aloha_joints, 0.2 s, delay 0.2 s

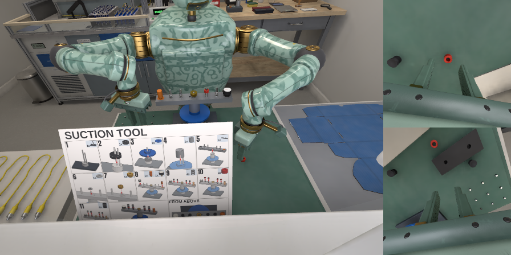R joints 118 46 -91 109 -118 117 44, 500 -205 141, -1 -1 -100, -33 -94 2, 30. L joints 110 32 -97 88 -118 102 -106, 584 162 59, 1 -1 -100, 77 -64 1, 46. Torso joints 194. Base. Camera 986 -5 577, -72 -2 -70, 2 100 -5
[1.918, 0.560, -1.700, 1.529, -2.052, 1.779, -1.852, 0.42, 2.058, 0.800, -1.595, 1.900, -2.065, 2.046, 0.759, 0.27, 0.194, 0.000, 0.000, 0.000]

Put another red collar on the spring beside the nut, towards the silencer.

[1.910, 0.557, -1.701, 1.521, -2.054, 1.771, -1.852, 0.36, 2.058, 0.800, -1.596, 1.900, -2.067, 2.043, 0.758, 0.27, 0.194, 0.000, 0.000, 0.000]
